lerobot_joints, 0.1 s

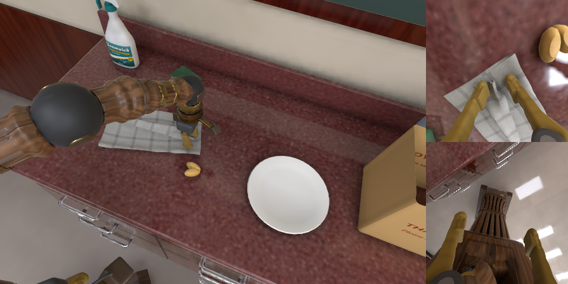R joints 154 2 58 113 -29 -57 71, 299 19 1143, 0 -1 -100, 0 -100 1, 100. L joints 104 4 -28 54 33 -55 106, 588 394 898, 0 0 -100, -68 -73 0, 30. Torso joints 443. Camera 443 -20 1574, 25 47 -85, 92 -39 6
{"right_j1.pos": 154.2, "right_j2.pos": 2.1, "right_j3.pos": 58.1, "right_j4.pos": 113.1, "right_j5.pos": -28.6, "right_j6.pos": -57.4, "right_j7.pos": 71.3, "right_grip.pos": 100, "left_j1.pos": 104.0, "left_j2.pos": 3.9, "left_j3.pos": -28.1, "left_j4.pos": 54.4, "left_j5.pos": 32.8, "left_j6.pos": -55.1, "left_j7.pos": 106.1, "left_grip.pos": 30, "t1.pos": 443.4}

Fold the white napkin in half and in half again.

{"right_j1.pos": 154.2, "right_j2.pos": 2.1, "right_j3.pos": 58.1, "right_j4.pos": 113.1, "right_j5.pos": -28.6, "right_j6.pos": -57.4, "right_j7.pos": 71.4, "right_grip.pos": 100, "left_j1.pos": 104.2, "left_j2.pos": 4.0, "left_j3.pos": -27.9, "left_j4.pos": 54.7, "left_j5.pos": 33.0, "left_j6.pos": -54.8, "left_j7.pos": 105.8, "left_grip.pos": 20, "t1.pos": 443.4}
